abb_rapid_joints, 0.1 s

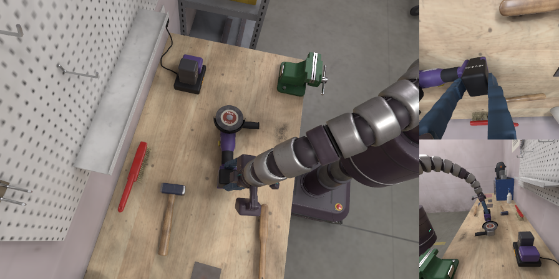R joints 5 19 -30 14 25 15 25, 617 315 95, 25 3 -97, -17 99 -1, 65. Torso joints 356. Camera 679 520 1074, 4 -35 -94, -98 -22 4
MoveAbsJ [5.2,19.0,-29.5,13.7,25.2,15.0,25.5], vmax, fine, tool0;
g_MoveTo 65.1;
Set_torso [355.7];

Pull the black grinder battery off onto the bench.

MoveAbsJ [5.4,19.1,-29.5,13.8,25.8,14.7,24.8], vmax, fine, tool0;
g_MoveTo 29.6;
